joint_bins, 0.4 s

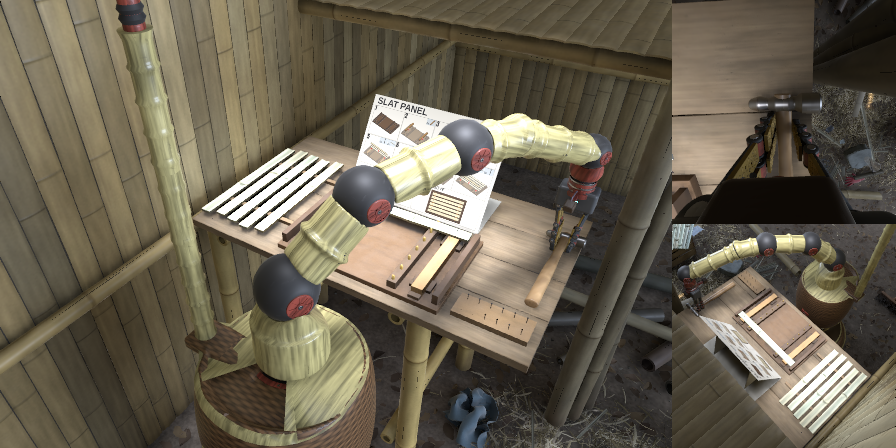R joints 29 47 22 43 0 68 -29, 720 -384 802, -1 1 -100, -1 -100 -1, 24. Torso joints 77. Base. Camera -522 -485 1713, 66 44 -61, 54 -84 -2

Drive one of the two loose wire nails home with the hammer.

128 123 126 130 128 133 128 1 128 128 128 128
